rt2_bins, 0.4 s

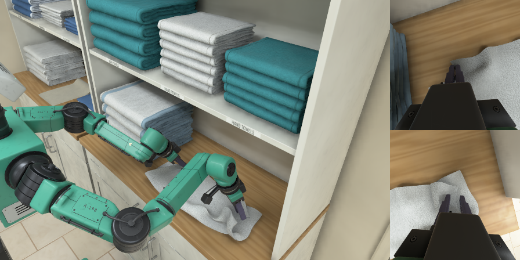R 547 -477 38, 31 -15 -94, -38 -93 3, 23. L 592 -156 19, 58 -8 -81, -21 -98 -5, 3. Camera -37 -865 810, 58 60 -55, 72 -69 0

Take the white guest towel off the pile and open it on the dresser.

0 119 125 158 133 130 173 32 128 128 128 128 128 128 242
